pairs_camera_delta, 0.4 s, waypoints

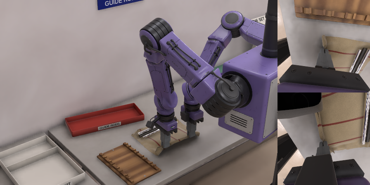R 224 174 1760, 3 89 46, -54 -37 76, 2. L 110 212 1698, 2 88 47, -54 -38 75, 2. Base. Camera 1815, -2 -89 -46

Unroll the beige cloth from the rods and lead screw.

R: position x=+4 y=+13 z=+0 rotation rx=+0.0 ry=+0.4 rz=+0.2 grip=+2 | L: position x=+4 y=+11 z=+1 rotation rx=+0.0 ry=+0.1 rz=+0.1 grip=+1 | base forward=+0 left=+0 turn_left=+0.0
